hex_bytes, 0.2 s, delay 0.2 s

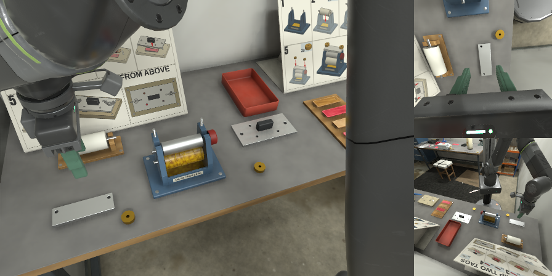R -213 382 310, -1 100 0, 34 0 -94, 49. Base. Camera 535, 2 72 69, 100 -2 0

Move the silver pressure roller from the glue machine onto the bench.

9E57B27DC8008008008D9800800800
